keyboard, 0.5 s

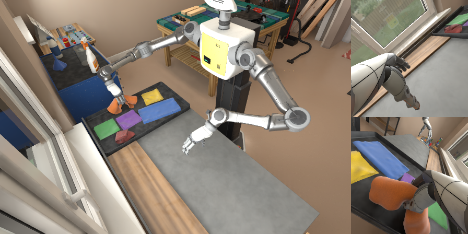R -467 971 1137, 4 100 3, 63 0 -78, 16, tips 16 33 135, 25 64 135, 6 65 136, -11 59 132. L 36 909 652, -16 98 -8, 88 17 45, 98, tips 9 6 134, 25 -109 135, 7 -108 135, -11 -109 131. Base. Camera 1061, -5 72 70, 100 7 0

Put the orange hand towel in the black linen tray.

R> a7 f22 s1 k2 j2 x15
